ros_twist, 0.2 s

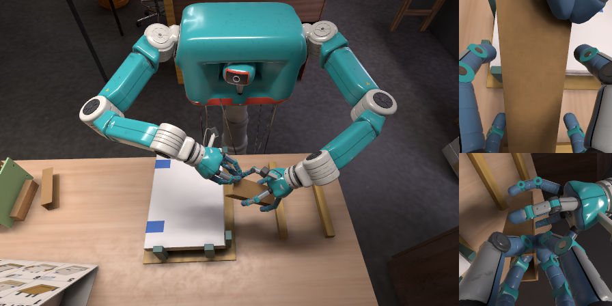R 502 -45 330, 14 79 -60, 89 17 43, 0, tips 0 -6 120, 5 0 122, 0 6 122, -9 0 123. L 520 5 266, -7 -70 -71, -66 -49 56, 102, tips 0 58 123, 58 0 123, 0 -58 123, -58 0 123. Base. Camera 854 -97 955, -57 5 -82, 6 100 2

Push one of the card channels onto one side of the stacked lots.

right_twist: {linear: {x: 0.000, y: 0.000, z: 0.000}, angular: {x: 0.00, y: 0.00, z: 0.00}}
right_gripper: {position: 0.000}
right_thumb: {thumb_x: 0.000, thumb_y: 0.000, thumb_z: 0.000}
right_index: {index_x: 0.000, index_y: 0.000, index_z: 0.000}
right_middle: {middle_x: 0.000, middle_y: 0.000, middle_z: 0.000}
right_ring: {ring_x: 0.000, ring_y: 0.000, ring_z: 0.005}
left_twist: {linear: {x: 0.000, y: 0.000, z: 0.000}, angular: {x: 0.00, y: 0.00, z: 0.00}}
left_gripper: {position: 0.080}
left_thumb: {thumb_x: 0.000, thumb_y: -0.022, thumb_z: 0.000}
left_index: {index_x: -0.031, index_y: 0.000, index_z: 0.000}
left_middle: {middle_x: 0.000, middle_y: 0.030, middle_z: 0.000}
left_ring: {ring_x: 0.028, ring_y: 0.000, ring_z: 0.000}
cmd_vel: {linear: {x: 0.000, y: 0.000}, angular: {z: 0.00}}
